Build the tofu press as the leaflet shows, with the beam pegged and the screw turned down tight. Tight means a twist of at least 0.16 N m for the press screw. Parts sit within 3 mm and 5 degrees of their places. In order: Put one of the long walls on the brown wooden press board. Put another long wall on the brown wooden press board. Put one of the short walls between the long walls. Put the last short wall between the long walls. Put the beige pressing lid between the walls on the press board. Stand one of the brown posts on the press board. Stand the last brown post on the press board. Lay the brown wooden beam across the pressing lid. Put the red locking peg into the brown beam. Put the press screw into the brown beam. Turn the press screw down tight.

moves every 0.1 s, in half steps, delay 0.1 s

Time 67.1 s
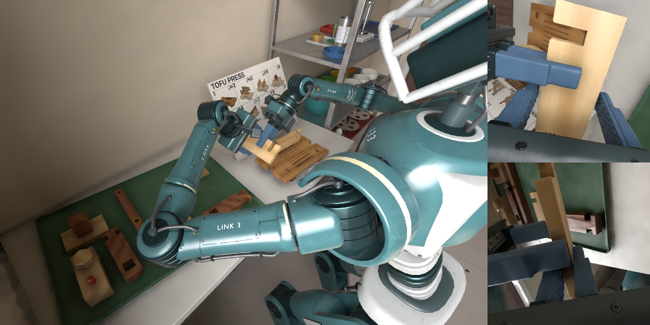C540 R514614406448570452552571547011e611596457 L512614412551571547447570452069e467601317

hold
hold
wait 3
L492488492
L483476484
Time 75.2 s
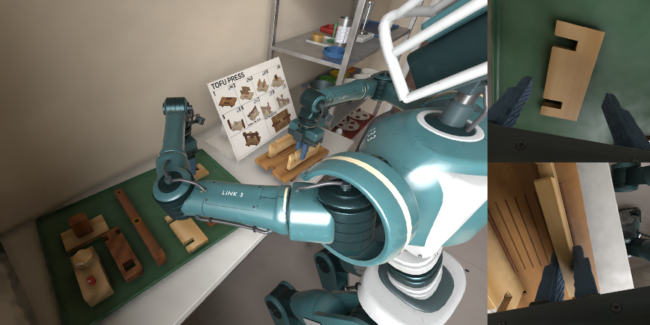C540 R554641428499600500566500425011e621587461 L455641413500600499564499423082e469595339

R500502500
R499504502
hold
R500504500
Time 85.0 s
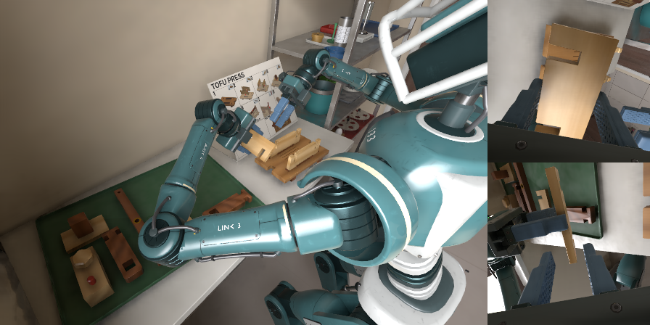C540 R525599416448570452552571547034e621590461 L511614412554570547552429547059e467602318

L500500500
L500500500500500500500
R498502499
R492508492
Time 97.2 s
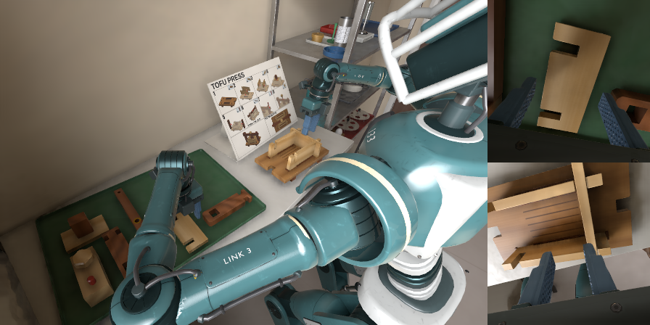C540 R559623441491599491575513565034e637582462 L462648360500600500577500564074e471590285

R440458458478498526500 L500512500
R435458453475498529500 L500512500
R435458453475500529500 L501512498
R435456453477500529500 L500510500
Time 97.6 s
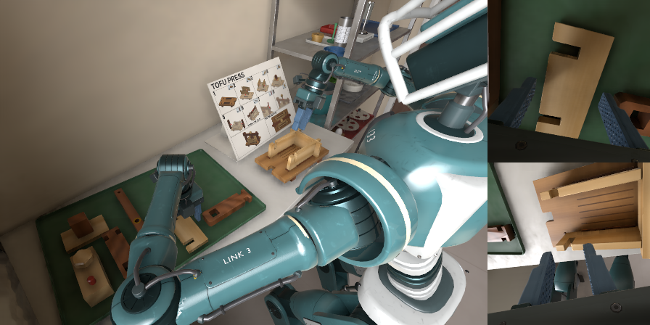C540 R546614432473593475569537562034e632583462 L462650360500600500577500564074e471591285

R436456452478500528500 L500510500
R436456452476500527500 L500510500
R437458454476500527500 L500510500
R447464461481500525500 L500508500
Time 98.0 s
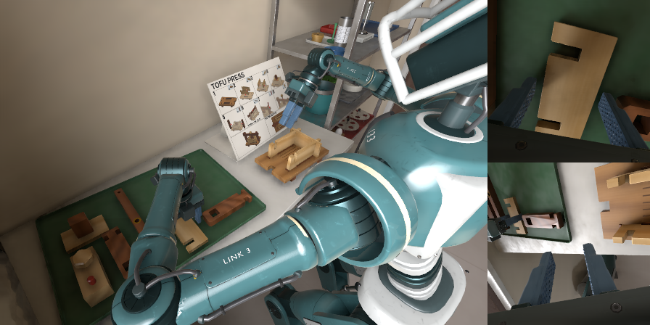C540 R532604421455580459560560553034e626586462 L462652359500600500577500564074e471591285

R462472471486500518500e482506497 L497506501
R480484485492500510500 L497504501
L500502500
hold
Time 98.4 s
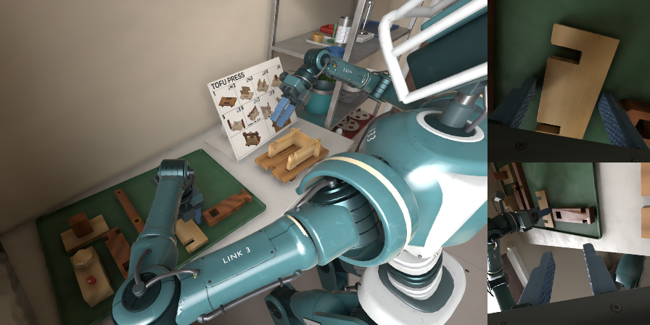C540 R525599416448571452553571547034e622588461 L461654360500600500577500564074e471592285

R500500500
L500500500500500500460
L500500500500500500460
L500500500500500500460
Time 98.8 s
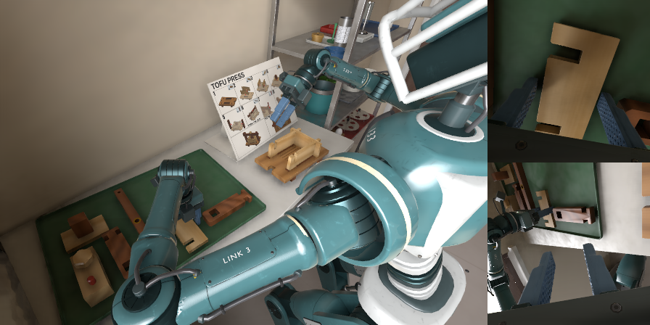C540 R525599416447571452553571547034e622588461 L462654359500600500577500564067e471592285

L500500500500500500460
L500500500500500500490
L500500500500500500490
L500500500500500500490
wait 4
L500496500
L500490500
L500484500
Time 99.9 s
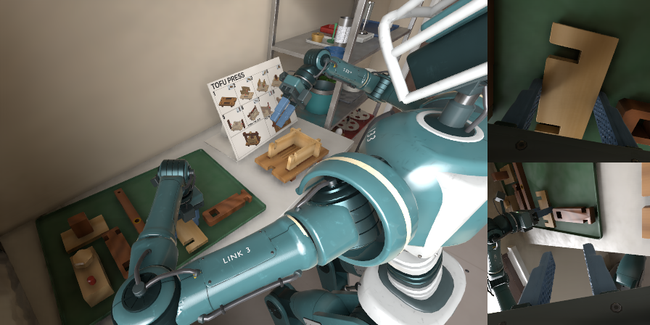C540 R525599416447571452553571547034e622588461 L462653359500600500577500564059e471592285

L501478498
L501474498
L502470501
L503462503
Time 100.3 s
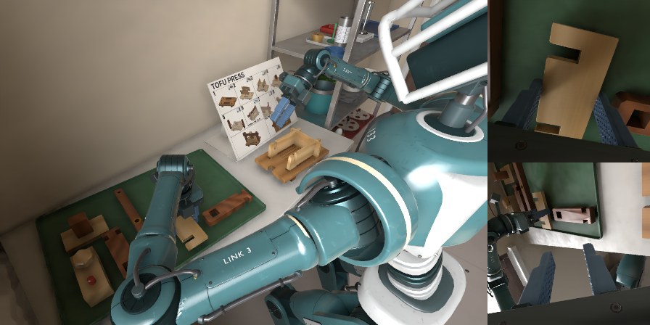C540 R525599416447571452553571547034e622588461 L462649359500600500577500564059e471590285

L506456507501500498500
L514456514502500494500
L520462524506500492500
L531468535509498489500
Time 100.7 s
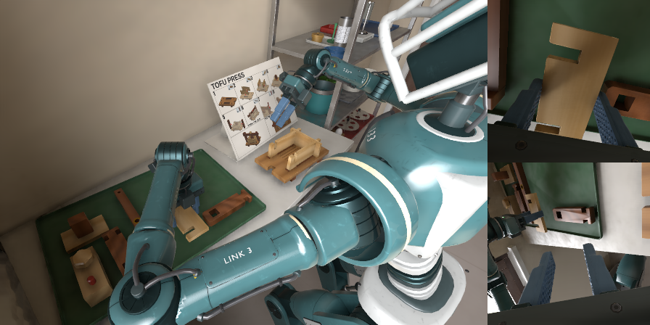C540 R525599416447571452553571547034e622588461 L463640361502600501577498564059e470589286

L541474543511498485500
L547476548513500484500
L550478551516500483500
L554476553517498481500e494506526
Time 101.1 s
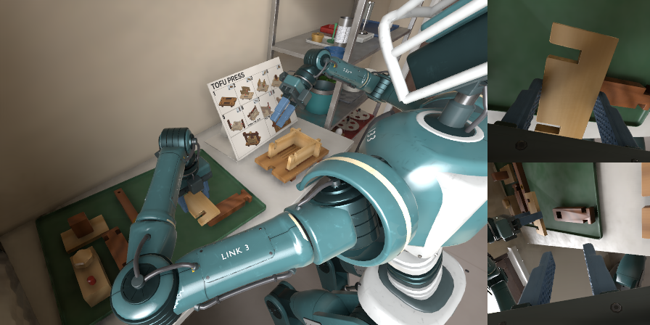C540 R525599416447571452553571547034e622588461 L471634370512599509575485564059e469591290

L554474553515498480500
L555474551514498482500
L555474551516498483500
L552474552517500481500
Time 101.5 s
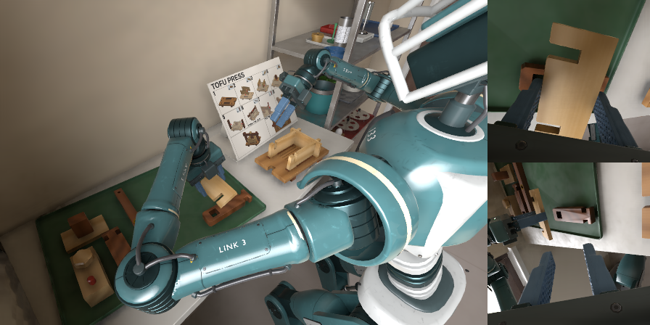C540 R525599416447571452553571547034e622588461 L482629381524595520571468563059e467594297

L552474552517500481500
L553474555517498481500
L550474556516498483500
L549472555514500482500
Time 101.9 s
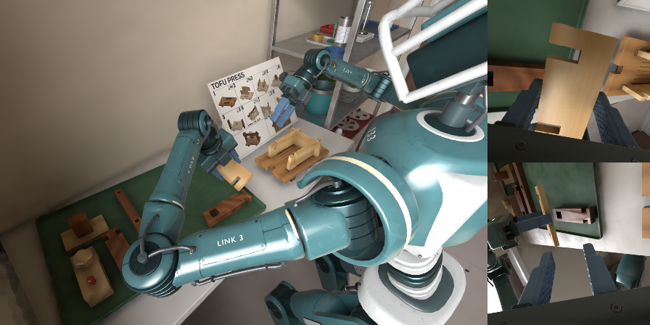C540 R525599416448571452553571547034e622588461 L494624393537588532565452558059e467597304

L550470556515500480500
L553472555517498481500
L552472552516498483500
L544476544512498486500
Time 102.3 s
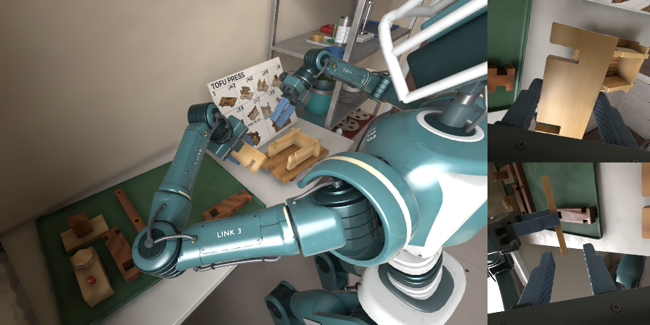C540 R525599416448571452553571547034e622588461 L504617405548578541558437552059e467601313

L531480535509498489500
L516490518505500493500
L507496505
hold
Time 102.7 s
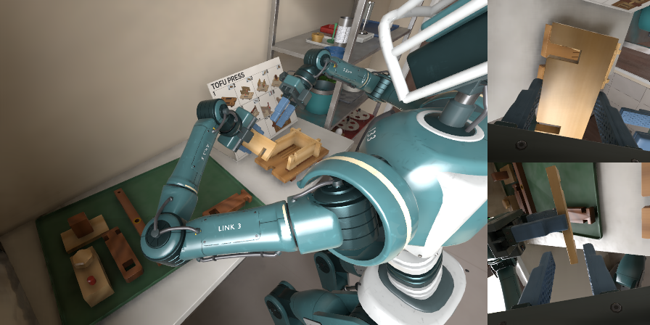C540 R525599416447571452553571547034e622588461 L511613412553571547552429548059e468604319

L500500500
R498502499
R492510494
R486522488
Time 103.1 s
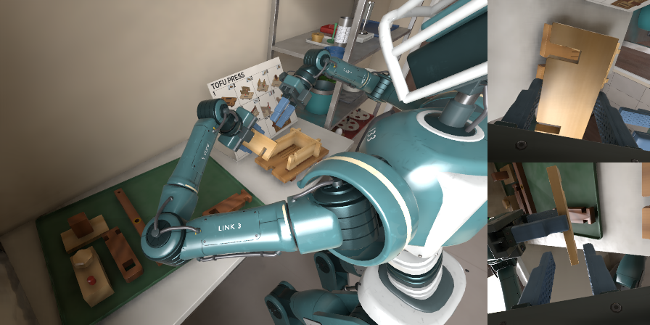C540 R525599416447571452553571547034e622588461 L512613412553570547552429548059e468604319

R478530480
R473534476497500501500
R473534476
R476530479
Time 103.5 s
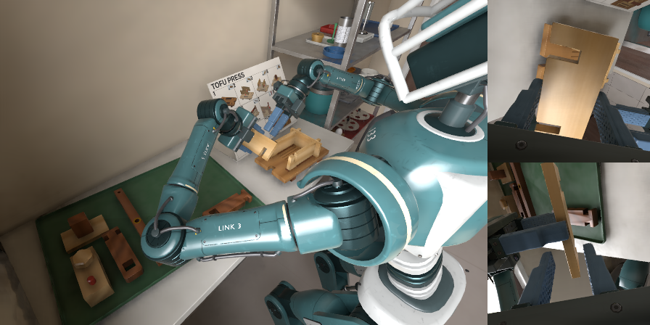C540 R520606411447570452552571546034e618591460 L511613412553570547552429548059e468604319

R478530480
R479528483
R482524486
R485518489
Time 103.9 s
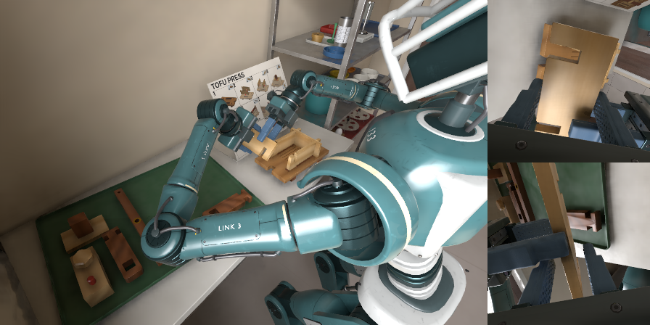C540 R516612407447570452552572546034e613594458 L512613412553570547552429548059e468604319

hold
hold
hold
R500500500500500500466
hold
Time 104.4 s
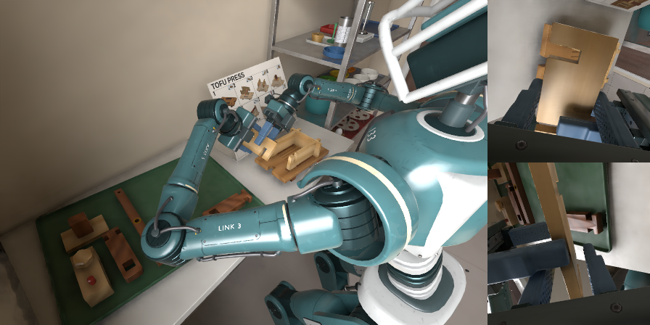C540 R514614406447570452552572546034e612595458 L512613412553570547552429548059e468604319

hold
hold
hold
hold
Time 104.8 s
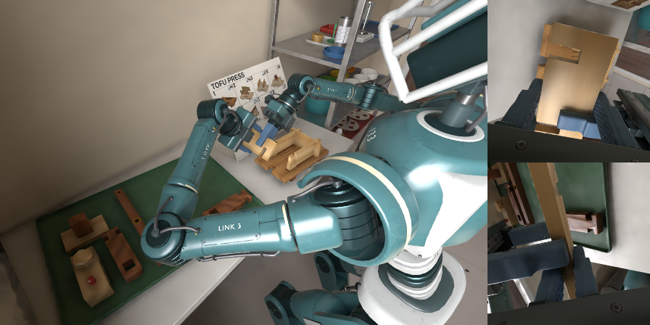C540 R514614406447570452552571546012e612595458 L511613412553571547552429548059e468604319

hold
L500500500
hold
hold
L500500500502500501523
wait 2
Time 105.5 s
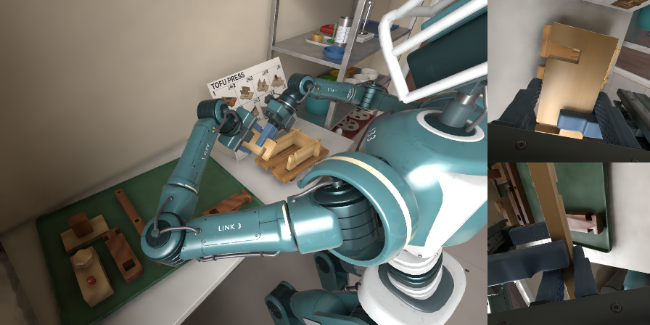C540 R514614406447570452552571546011e612595458 L511613412553571547552429548067e468604319

hold
hold
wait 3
L492490492
L483478484
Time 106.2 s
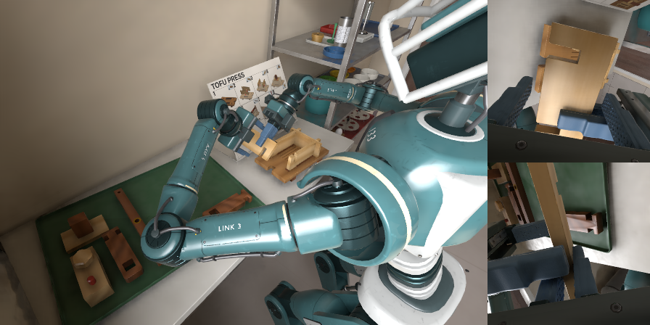C540 R514614406447570452552572546011e612595458 L511613412553570547552429547082e468604319

R502500501503500499500 L467470475
R504500502 L455468468499500502500
R507500503504500495500 L447476465498500506500
R512502507505500493500 L443492465494500508500
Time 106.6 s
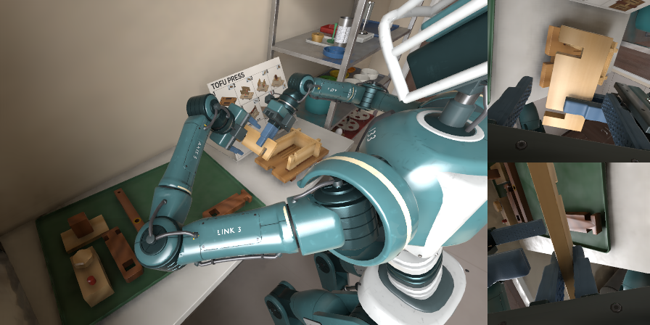C540 R514614406448571452553571547011e612595458 L505608407553571547552429548082e467600314

R515502511508500490500 L433506463493498512500
R520502515512500488500 L425514462494498515500
R524504516513500484500 L418520462494498515500
R526506520513500484500 L417522461493500517500
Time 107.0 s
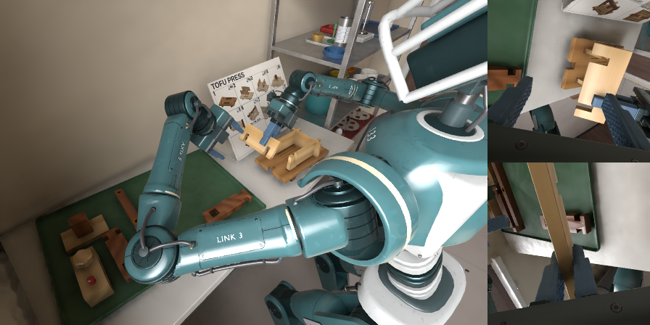C540 R518614409453577457557564551011e612592459 L491608399546577545557436551082e466596306

R528506522516500483500 L418522462493500517500
R529506523517500481500 L421518461493498517500
R530506521517500481500 L419518460491498516500
R530504521517500481500 L417518459490498518480
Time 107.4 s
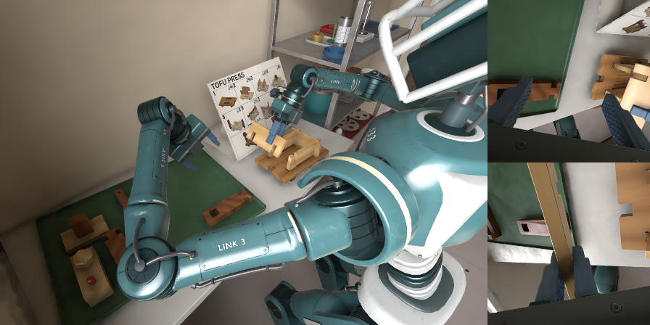C540 R524616413463587466565550558011e612586459 L474612390537584541564445554082e467594299

R530504521517500481500 L417518461493498517500
R530504521517500481500 L416516458493498517500
R530504521517500481500 L416518458493500517500
R530504521517500481500 L417520461493500517500
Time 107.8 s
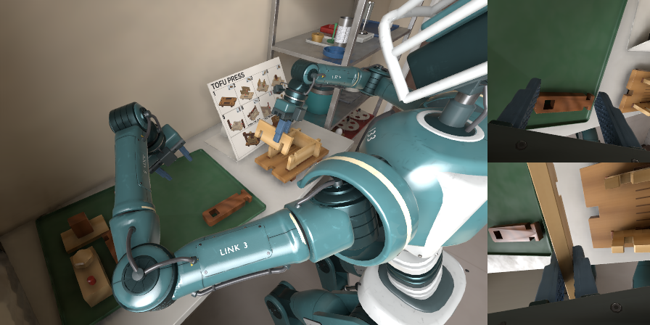C540 R530617418475594478571533563011e611581459 L456616381526590536569457558062e467591295

R530502521517500481500 L418520462492498518500
R530502521517500481500 L419516460492498518500
R529504519513502484500 L417514459493498517500
R525506517512502486500 L417516461493498517500
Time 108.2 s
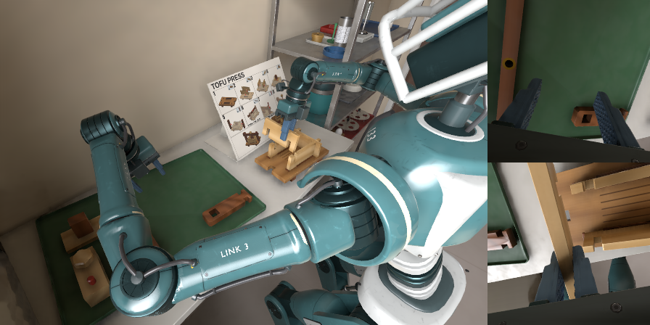C540 R537618423489599490574515566011e610576459 L438620372514594531573469560062e468590293

R522508516512500488500 L418518464492498518500
R517510511508500490500 L420520464492498518500
R512516507506500492500 L420518462493498517500
R507518505504500495500 L418516462493500517500
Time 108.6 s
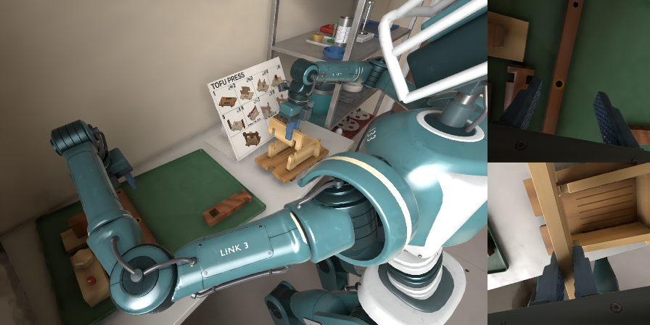C540 R541619426498600498575503566011e610575459 L421624364502597526576481563062e468590294

R503520503 L417516461493498517500
R502520501 L420516464493498517500
R500518500 L431514469494498515500
R498512499 L449512477495500511500
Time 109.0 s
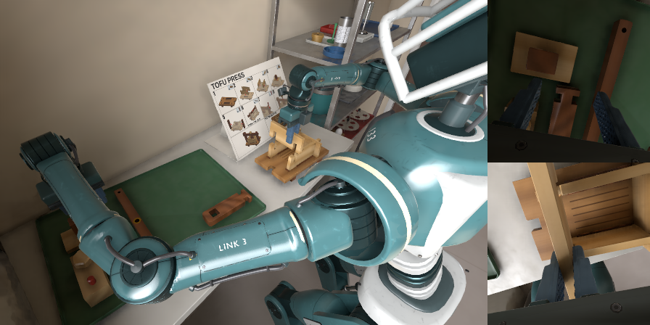C540 R542623427500600500575500566011e610576459 L403627355491597521577493564062e466590298

R500506500 L471506486497500507500
hold
hold
hold
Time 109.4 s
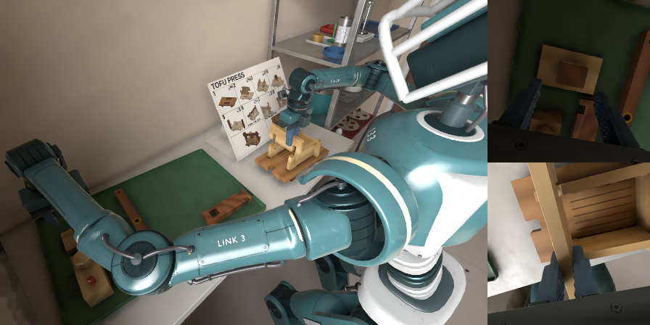C540 R542625427500600500575500566011e610577459 L396629351486597518577499564062e466590300

R500502500
hold
R501504498
R503504499
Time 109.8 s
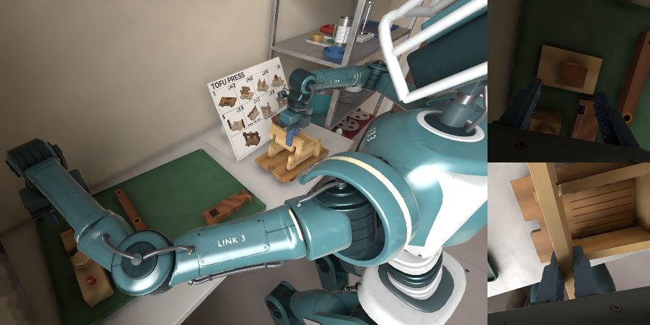C540 R542626427500600500575500566011e610577459 L396629351486597518577499564062e466590300

R503504499
hold
R501502498
hold
R500500500
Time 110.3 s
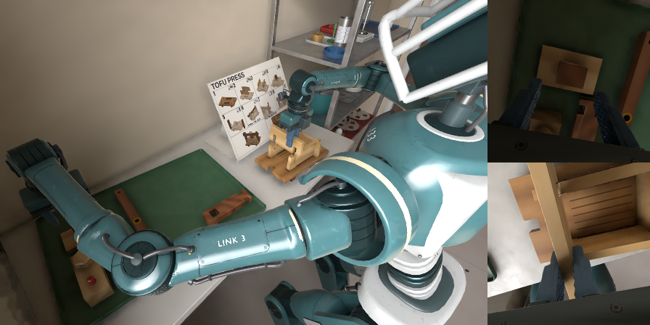C540 R543626426500600500575500566011e611578459 L396629351486597518577499564062e466590300

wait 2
R500500500
R500502500
R500508500
R500514500
R500518500
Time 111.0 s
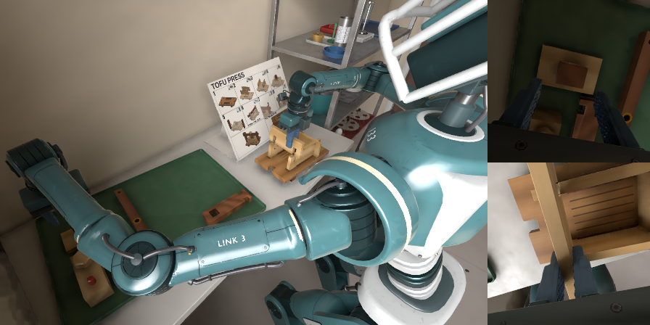C540 R543628426500600500575500566011e611579459 L396629351486597518577499564062e466590300

R500520500
R500518500
R500518500
R502516501
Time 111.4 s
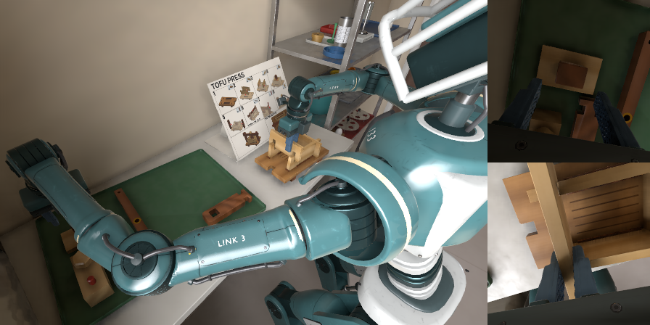C540 R543632426500600500575500566011e611581459 L396629351486597518577499564062e466590300

R502514501
R500510500
R498508499
R497506501
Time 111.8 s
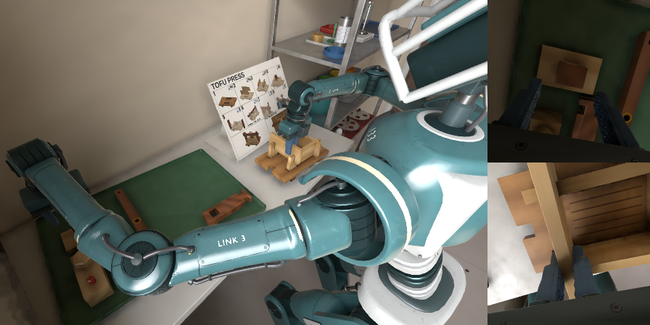C540 R543635426500600500575500566011e611582459 L396629351486597518577499564062e466590300

R499506502
hold
R500500500501500498500
hold
